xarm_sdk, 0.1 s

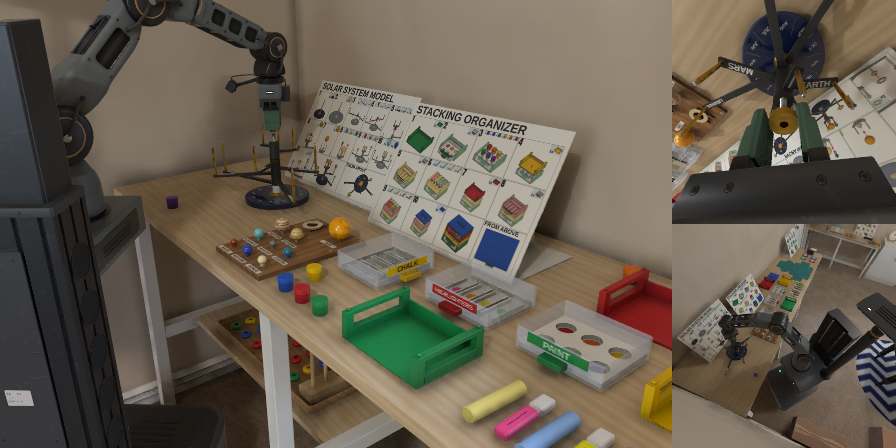R 453 -359 963, 0 0 -100, 100 9 0, 28. Base. Camera -1048 -607 1285, 93 6 -37, 5 -100 -2
arm.set_servo_cartesian([453.1, -359.2, 963.1, 179.8, 0.0, 95.4])
arm.set_gripper_position(255)
base.move(0.0, 0.0, 0.0)

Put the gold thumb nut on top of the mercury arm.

arm.set_servo_cartesian([451.9, -359.9, 963.0, 179.8, 0.0, 95.4])
arm.set_gripper_position(222)
base.move(-0.2, 0.0, 0.0)
